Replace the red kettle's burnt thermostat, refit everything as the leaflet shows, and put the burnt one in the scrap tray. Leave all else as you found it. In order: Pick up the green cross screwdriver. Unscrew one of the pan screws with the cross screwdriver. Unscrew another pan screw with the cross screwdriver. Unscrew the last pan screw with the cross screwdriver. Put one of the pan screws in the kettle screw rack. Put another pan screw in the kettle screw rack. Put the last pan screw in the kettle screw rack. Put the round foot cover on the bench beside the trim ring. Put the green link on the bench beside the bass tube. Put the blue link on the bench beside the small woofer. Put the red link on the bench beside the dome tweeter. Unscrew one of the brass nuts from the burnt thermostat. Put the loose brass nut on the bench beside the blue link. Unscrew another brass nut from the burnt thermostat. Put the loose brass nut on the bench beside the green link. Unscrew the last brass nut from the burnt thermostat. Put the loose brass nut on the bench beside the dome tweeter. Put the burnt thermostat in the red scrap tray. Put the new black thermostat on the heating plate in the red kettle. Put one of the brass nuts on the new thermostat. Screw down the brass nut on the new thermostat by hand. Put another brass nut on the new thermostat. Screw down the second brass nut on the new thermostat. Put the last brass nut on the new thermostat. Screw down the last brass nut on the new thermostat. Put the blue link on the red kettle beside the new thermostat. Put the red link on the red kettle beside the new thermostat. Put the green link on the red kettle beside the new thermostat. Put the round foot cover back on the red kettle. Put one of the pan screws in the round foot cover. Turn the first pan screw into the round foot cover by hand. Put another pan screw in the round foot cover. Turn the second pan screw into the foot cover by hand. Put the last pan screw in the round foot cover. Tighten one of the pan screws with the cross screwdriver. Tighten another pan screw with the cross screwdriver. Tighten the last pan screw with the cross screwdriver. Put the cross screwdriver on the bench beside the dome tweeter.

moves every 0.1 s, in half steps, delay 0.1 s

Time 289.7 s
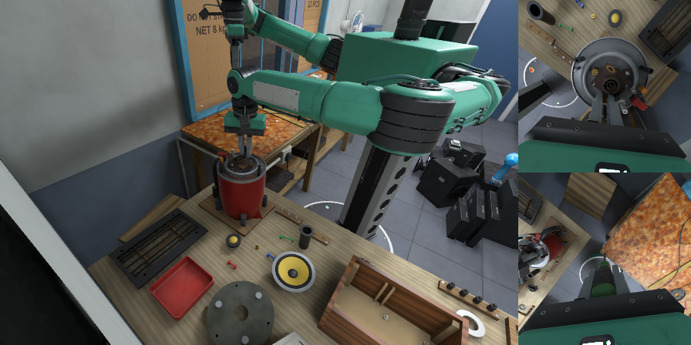C537 R486549470500600500477500597029e501521557 L498596401500600500400500496009e566533338

L503498498500400500500
L503498498500400500500e500488503
L503498498498400501500
L503498498498400501500
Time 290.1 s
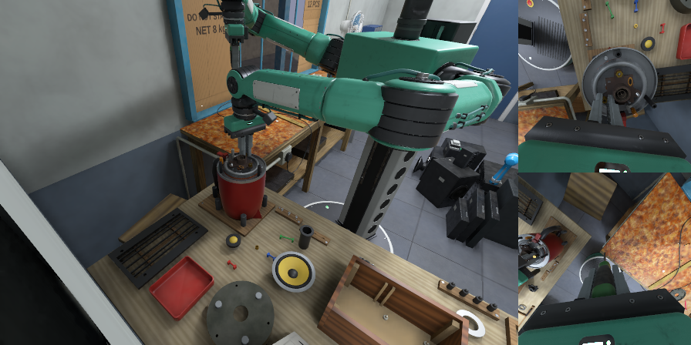C537 R486549470500600500477500597029e501521557 L498596401500600500431500427009e567531338

L502496499500402500500
L502496499500400500500
L504498499500400500500
L504498499500398500500e498484507
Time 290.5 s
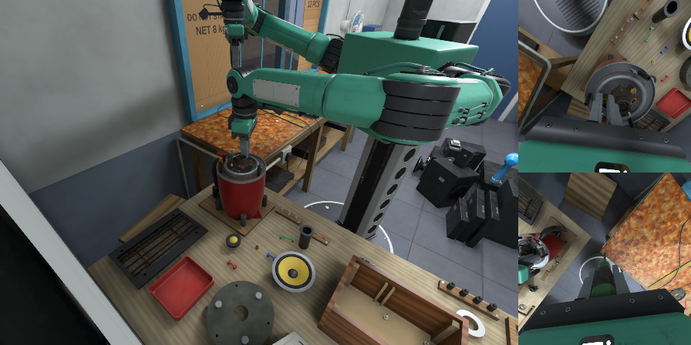C537 R486550470500600500477500597029e501521557 L498596401500600500500500400009e567529339

L503498498500400500500
L502498499500400500500
L503498498500400500500
L503498498500400500500
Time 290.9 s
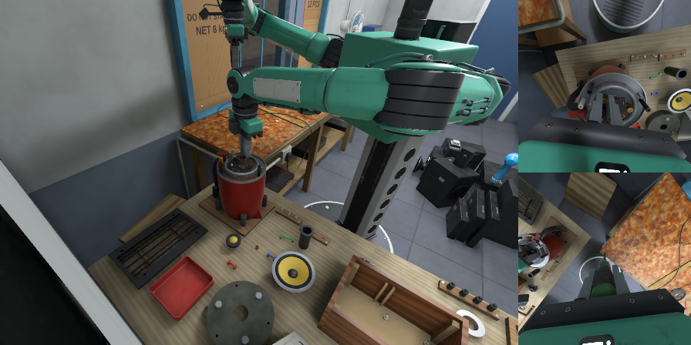C537 R486549470500600500477500597029e501521557 L498596401500600500569500427009e567525339

L503498498498400501500
L502498499498400501500
L503498498500400500500
L503498498500420500500e499484508
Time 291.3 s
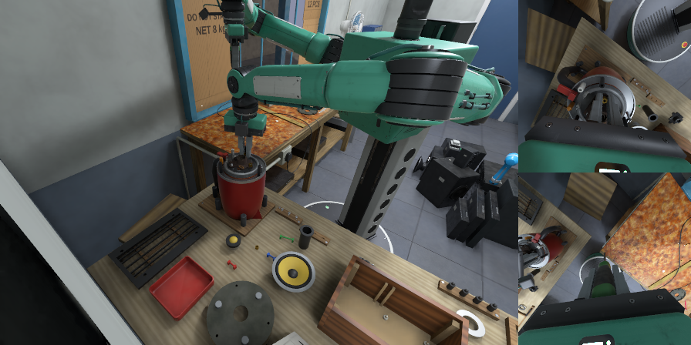C537 R486549470500600500477500597029e501521557 L498596401500600500600500495009e567522340

L503498498500460500500
hold
hold
L503498498500500500515
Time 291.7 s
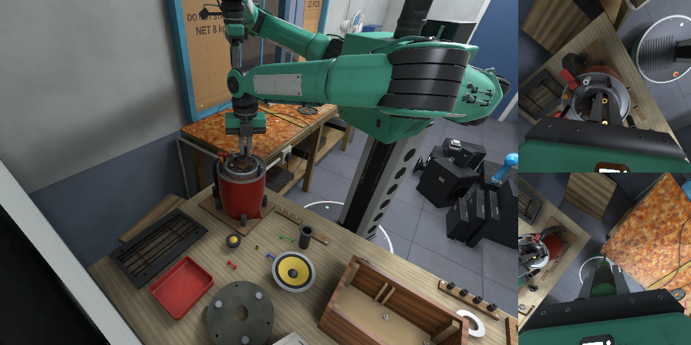C537 R486549470500600500477500597029e501521557 L498596401500600500599500513009e567521341

L503498498500500500503
hold
L501490502
L502480503500504500500
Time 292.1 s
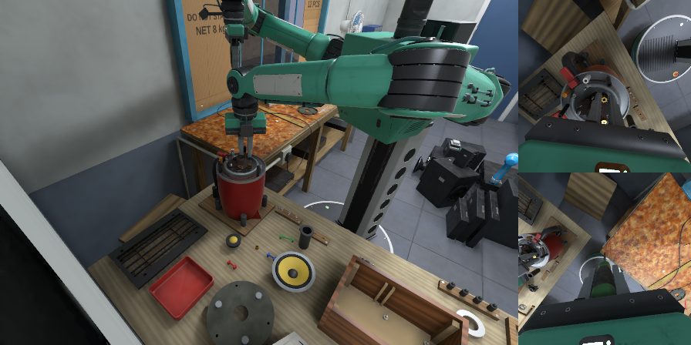C537 R485550470500600500477500597029e501521557 L498595401500600500599500513012e567520341

L504478502500538500500
L503484500500578500503
L502492499500596500500
L503494498500600500500
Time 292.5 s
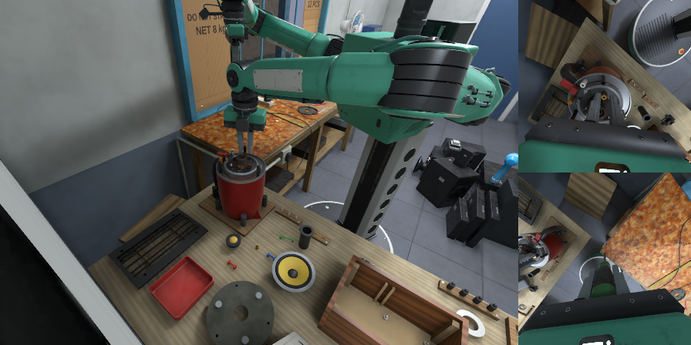C537 R486549470500600500477500597029e501521557 L498592402500600500594500465015e567522341

L503498498501600502500
L502498499501600502500
L502498499500600500500
L503498500500598500500
